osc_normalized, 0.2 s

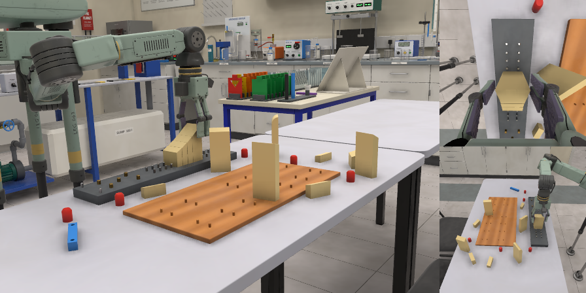R 616 201 855, 0 -1 -100, 100 -1 0, 67. Base. Camera 1468 -701 1081, -63 75 -22, 77 64 -4

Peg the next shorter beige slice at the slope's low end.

[0.000, 0.000, 0.115, 0.000, 0.000, 0.000, -0.12, 0.000, 0.000, 0.000]
